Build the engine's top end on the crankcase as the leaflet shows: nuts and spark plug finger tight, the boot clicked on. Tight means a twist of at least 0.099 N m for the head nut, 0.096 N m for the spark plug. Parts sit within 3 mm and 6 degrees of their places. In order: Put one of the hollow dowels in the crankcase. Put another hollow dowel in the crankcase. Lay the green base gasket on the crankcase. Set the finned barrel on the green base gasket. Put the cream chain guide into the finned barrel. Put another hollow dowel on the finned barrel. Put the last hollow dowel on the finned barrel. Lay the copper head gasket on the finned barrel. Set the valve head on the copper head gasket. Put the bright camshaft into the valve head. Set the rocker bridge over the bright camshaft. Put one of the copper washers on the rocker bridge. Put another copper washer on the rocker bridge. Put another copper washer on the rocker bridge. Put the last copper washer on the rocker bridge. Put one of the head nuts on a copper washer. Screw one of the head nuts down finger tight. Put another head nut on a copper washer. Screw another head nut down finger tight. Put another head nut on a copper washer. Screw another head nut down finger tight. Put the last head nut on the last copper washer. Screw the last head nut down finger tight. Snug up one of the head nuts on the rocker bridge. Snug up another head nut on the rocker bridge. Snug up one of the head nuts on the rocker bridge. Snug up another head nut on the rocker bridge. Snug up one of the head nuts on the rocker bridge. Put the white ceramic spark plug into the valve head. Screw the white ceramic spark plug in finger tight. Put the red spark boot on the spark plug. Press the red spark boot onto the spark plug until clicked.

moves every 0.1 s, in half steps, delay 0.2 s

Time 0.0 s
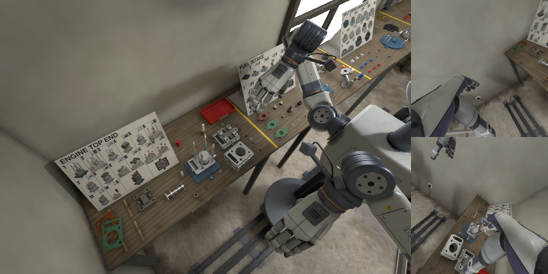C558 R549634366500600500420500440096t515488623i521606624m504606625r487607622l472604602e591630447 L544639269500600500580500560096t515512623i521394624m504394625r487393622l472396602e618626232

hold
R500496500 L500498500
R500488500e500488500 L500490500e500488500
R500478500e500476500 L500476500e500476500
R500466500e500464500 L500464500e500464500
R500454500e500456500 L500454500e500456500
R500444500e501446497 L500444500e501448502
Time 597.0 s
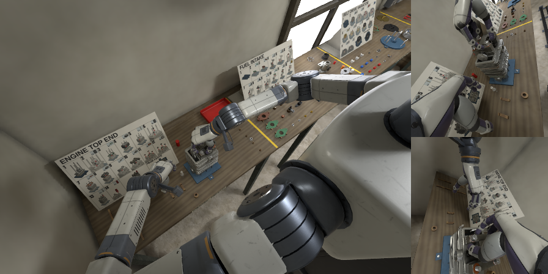C558 R490684348500600500400500497016t525525624i521567625m507544565r490540558l479540552e587635388 L456697321500600500478500403082t515502624i524405625m506405625r490460566l478461559e448612225

Rt501519494i499488495
Rt501525490i498488495
R497500500t501527488
Rt503525488
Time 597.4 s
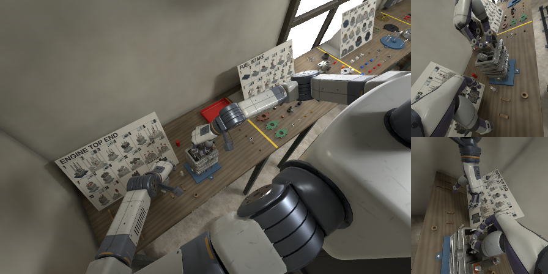C558 R490684348500600500400500497000t525538624i522560624m507544565r490540557l479540552e587635388 L456697321499600500478500403082t515502624i524405625m506405625r490460566l478461559e448612225

hold
Ri500487495
hold
hold
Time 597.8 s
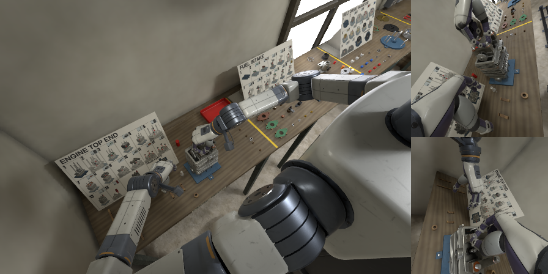C558 R490684348500600500400500497000t525540623i521561623m507544565r490540557l479540552e588635388 L457697321499600500478500403082t515502624i524405625m506405625r490460566l478461559e448612225

hold
Rt501503498i500504500
Rt501489499i499506499
Rt502490498
Rt502490498i499506499
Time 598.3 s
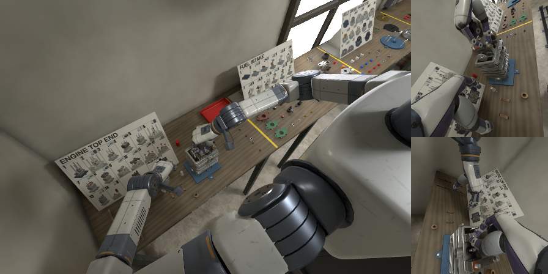C558 R491684348500600500400500497000t527540623i521560623m507544565r490540557l479540552e588635388 L457697321499600500478500403082t515502624i524405625m506405625r490460566l478461559e448612225

Rt500491500i500504500
Rt498497502i501501501
Rt496500503i501496501
Rt496502502i501494501
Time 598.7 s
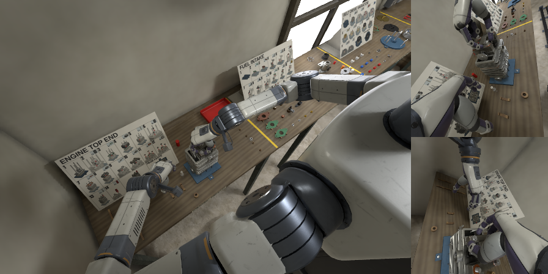C558 R489684347500600500400500497013t529528621i520568622m507544565r490540557l479540552e587635388 L456697321500600500478500403082t515502624i524405625m506405625r490460566l478461559e448612225

Rt496501501i500496501
hold
Ri500501502
hold
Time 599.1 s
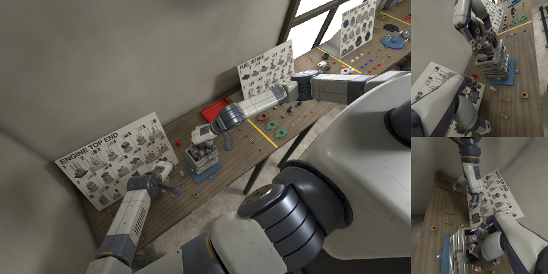C558 R490684348500600500400500497011t524528624i521563624m507544565r490540557l479540552e587635388 L456697321500600500478500403082t515502624i524405625m506405625r490460566l478461559e448612225

Ri500501501
hold
R500500497
hold
hold
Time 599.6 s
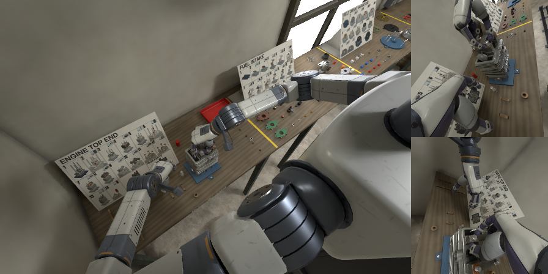C558 R490684348500600500400500497012t523528624i521564625m507544565r490540557l479540552e587635388 L456697321500600500478500403082t515502624i524405625m506405625r490460566l478461559e448612225

hold
R499500499
Re497494503
hold
R500500500
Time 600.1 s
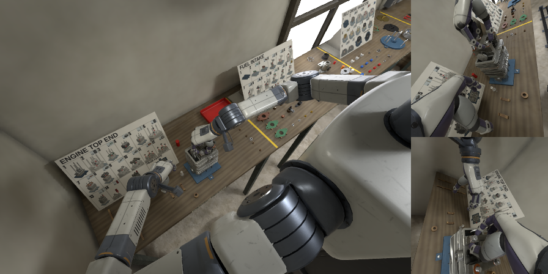C558 R490684347500600500400500497012t523528624i521564625m507544565r490540557l479540552e587635388 L456697321500600500478500403082t515502624i524405625m506405625r490460566l478461559e448612225

hold
hold
Rt500514499i500491498
Rt500519496i500488496
Rt501520496i500488496
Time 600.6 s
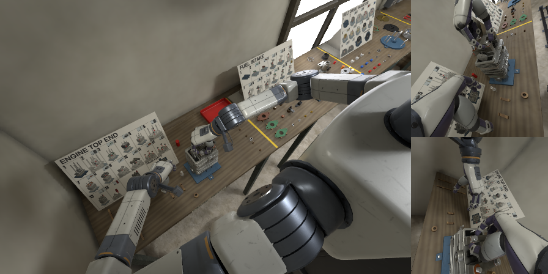C558 R490684347500600500400500497012t523528624i521564625m507544565r490540557l479540552e587635388 L456697321500600500478500403082t515502624i524405625m506405625r490460566l478461559e448612225

Rt502522492i500488495
Rt502525490
Rt503524490
Rt504523490
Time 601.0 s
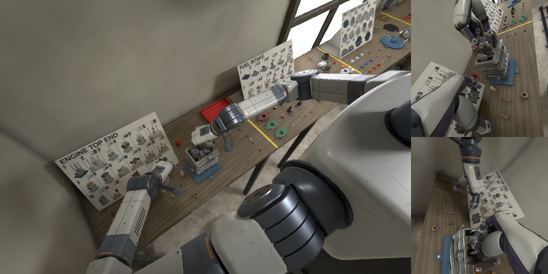C558 R490684347500600500400500497000t522537624i522559624m507544565r490540557l479540552e587635388 L456697321500600500478500403082t515502624i524405625m506405625r490460566l478461559e448612225

Rt506522490
hold
hold
hold
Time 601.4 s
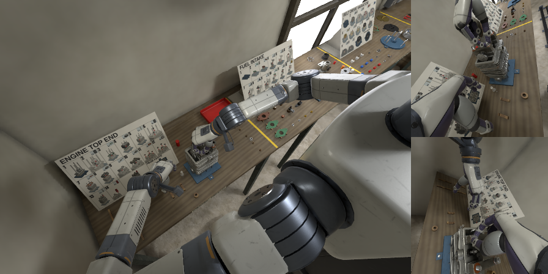C558 R490684347500600500400500497000t523541623i523558624m507544565r490540557l479540552e587635389 L456697321499600500478500403082t515502624i524405625m506405625r490460566l478461559e448612225

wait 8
Rt512519490
hold
hold
Rt504510495i498491497
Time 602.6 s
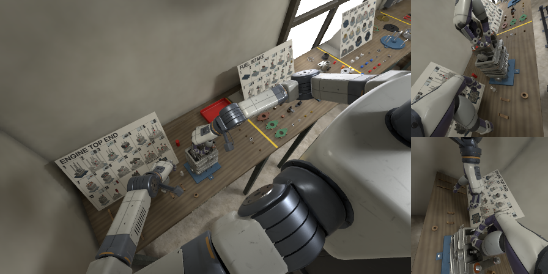C558 R490684347500600500400500497000t525541623i523558624m507544565r490540557l479540552e587635389 L456697321499600500478500403082t515502624i524405625m506405625r490460566l479461559e448612225

Rt502506497i499492496
R506500500t499504498i499492496
Rt497504498i499491496
Ri498490495
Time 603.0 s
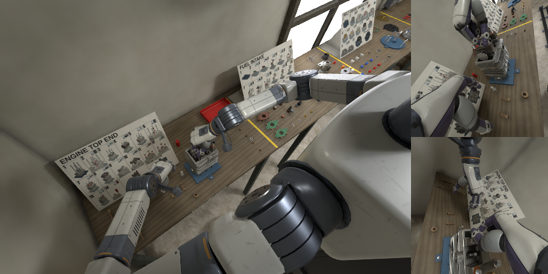C558 R489684347500600500400500497000t537558615i522552622m507544565r490540557l479540552e586635388 L456697321500600500478500403082t515502624i524405625m506405625r490460566l479461559e448612225

hold
hold
Ri499490495
Ri499490495
